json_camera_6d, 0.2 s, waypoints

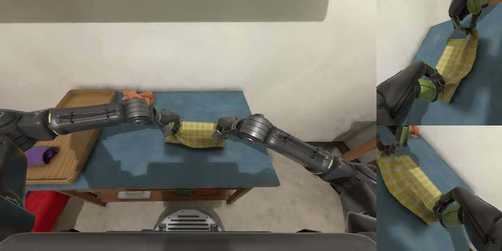R 142 46 600, -1 59 81, -23 -79 57, 0, tips 16 41 123, 24 53 125, 7 52 124, -11 43 56, -22 42 51. L -67 28 598, 0 62 78, -66 59 -47, 0, tips 16 -42 123, 24 -55 125, 6 -55 124, -10 -43 56, -22 -42 51. Base. Head 0 51. Camera 1330, 0 -62 -78
{"right": {"position": [0.142, 0.046, 0.600], "rotation": [-0.972, 0.183, -0.146, -0.234, -0.785, 0.573], "gripper": 0.000, "thumb": [0.016, 0.041, 0.123], "index": [0.024, 0.053, 0.125], "middle": [0.007, 0.052, 0.124], "ring": [-0.011, 0.043, 0.056], "little": [-0.022, 0.042, 0.051]}, "left": {"position": [-0.067, 0.028, 0.598], "rotation": [0.752, 0.514, -0.411, -0.659, 0.590, -0.467], "gripper": 0.000, "thumb": [0.016, -0.042, 0.123], "index": [0.024, -0.055, 0.125], "middle": [0.006, -0.055, 0.124], "ring": [-0.010, -0.043, 0.056], "little": [-0.022, -0.042, 0.051]}, "base": [0.000, 0.000, 0.000], "head": [0.002, 0.899]}

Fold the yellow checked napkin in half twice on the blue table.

{"right": {"position": [0.143, 0.038, 0.607], "rotation": [-0.970, 0.192, -0.149, -0.243, -0.777, 0.581], "gripper": 0.000, "thumb": [0.017, 0.053, 0.118], "index": [0.022, 0.046, 0.122], "middle": [0.006, 0.047, 0.121], "ring": [-0.011, 0.043, 0.055], "little": [-0.022, 0.041, 0.051]}, "left": {"position": [-0.067, 0.017, 0.609], "rotation": [0.753, 0.515, -0.410, -0.658, 0.591, -0.466], "gripper": 0.000, "thumb": [0.016, -0.050, 0.119], "index": [0.023, -0.051, 0.123], "middle": [0.006, -0.052, 0.123], "ring": [-0.011, -0.043, 0.056], "little": [-0.021, -0.041, 0.052]}, "base": [0.000, 0.000, 0.000], "head": [0.002, 0.897]}
